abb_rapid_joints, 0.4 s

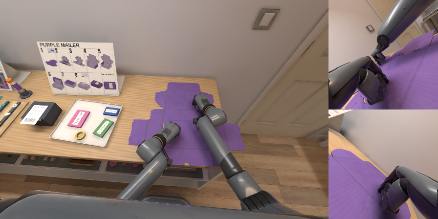R joints 8 11 -22 81 -2 -20 17, 651 -134 835, 46 13 -88, 85 25 47, 0, tips 23 44 80, 24 48 124, 6 43 75, -13 40 67. L joints -17 8 -42 104 -13 -21 10, 452 -33 835, 39 -27 -88, -73 49 -47, 0, tips 23 -43 81, 23 -47 124, 6 -44 75, -13 -40 67. Torso joints 737. Base. Camera 122 6 1483, 59 5 -81, 8 -100 0
T_ROB_R: MoveAbsJ [8.5,11.5,-22.2,80.9,-2.0,-19.8,17.4], vmax, fine, tool0;
T_ROB_R: g_MoveTo 0.0;
T_ROB_R: Set_thumb [23.3,44.1,80.4];
T_ROB_R: Set_index [23.6,48.1,124.2];
T_ROB_R: Set_middle [5.6,43.3,74.7];
T_ROB_R: Set_ring [-13.1,40.2,67.1];
T_ROB_L: MoveAbsJ [-16.7,8.0,-41.6,104.0,-13.1,-21.3,10.2], vmax, fine, tool0;
T_ROB_L: g_MoveTo 0.0;
T_ROB_L: Set_thumb [23.3,-43.5,80.6];
T_ROB_L: Set_index [23.5,-47.1,123.8];
T_ROB_L: Set_middle [5.6,-43.6,75.4];
T_ROB_L: Set_ring [-13.1,-40.4,67.1];
Set_torso [737.3];
Set_base [0.0,0.0,0.0];

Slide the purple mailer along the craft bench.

T_ROB_R: MoveAbsJ [7.8,13.4,-22.6,81.9,-0.4,-19.6,17.4], vmax, fine, tool0;
T_ROB_R: Set_thumb [23.5,44.7,80.1];
T_ROB_R: Set_index [23.6,46.4,123.3];
T_ROB_R: Set_middle [5.6,43.3,74.6];
T_ROB_R: Set_ring [-13.5,39.9,66.8];
T_ROB_L: MoveAbsJ [-17.0,6.1,-42.0,102.6,-14.6,-21.3,9.9], vmax, fine, tool0;
T_ROB_L: Set_thumb [23.4,-44.1,80.5];
T_ROB_L: Set_index [23.6,-45.7,123.0];
T_ROB_L: Set_middle [5.6,-43.6,75.3];
T_ROB_L: Set_ring [-13.0,-40.4,67.0];
